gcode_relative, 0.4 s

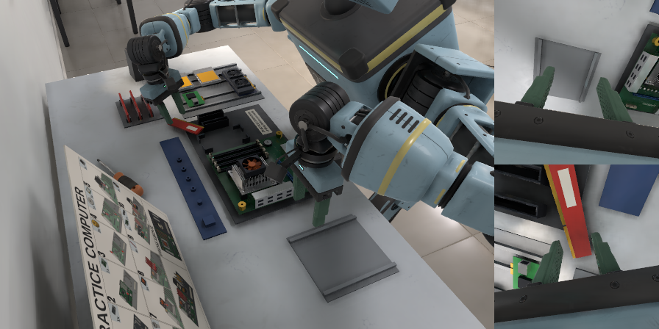R 466 -267 43, -22 11 -97, 88 45 -15, 41. L 361 302 170, 0 0 -100, 1 -100 0, 60. Base. Camera 659 735 732, -29 -69 -66, -92 40 -2

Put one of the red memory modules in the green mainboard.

T1 G91 G1 X-2.4 Y1.9 Z-16.1 A0.6 B1.2 C0.1 S40.9
